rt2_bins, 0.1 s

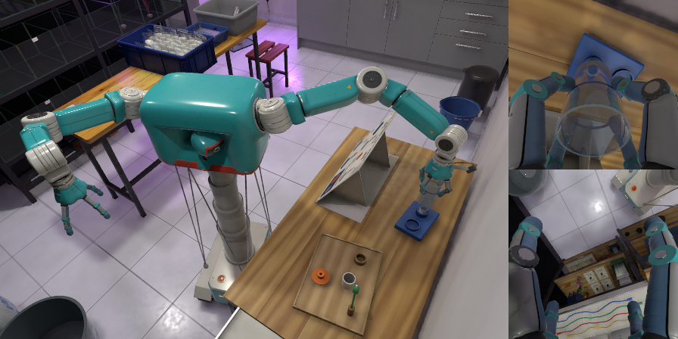R 494 -189 355, 0 0 -100, 0 100 0, 126, tips 0 -73 123, 72 0 123, 0 72 123, -72 0 123. L 36 808 169, 0 0 -100, 74 68 0, 55, tips 0 34 123, 34 0 123, 0 -34 123, -34 0 123. Base. Camera 930 525 1083, -66 -26 -70, -28 96 -10

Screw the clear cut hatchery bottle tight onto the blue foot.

0 128 128 128 128 128 128 0 128 128 128 128 128 128 128 128 128 128 128 128 128 128 128 128 128 141 135 128 129 128 129 128 128 128 127 128 127 128 128 128 128 128
